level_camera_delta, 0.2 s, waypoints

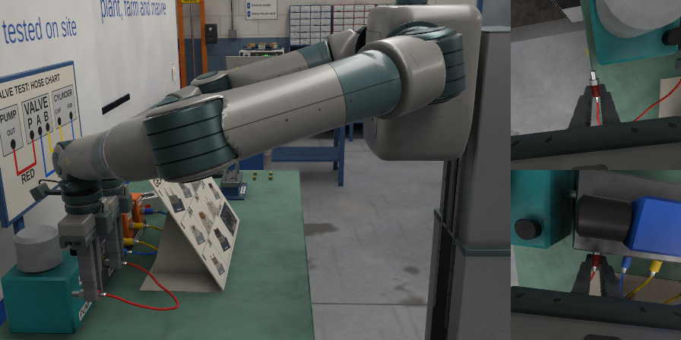R -323 540 1099, 1 100 0, 6 0 100, 15. L -314 502 897, 0 100 0, 6 0 100, 15. Base. Camera 607, 0 29 96, 100 2 0

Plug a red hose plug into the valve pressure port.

R493500501500500501485 L499500500500500500485 B500500500
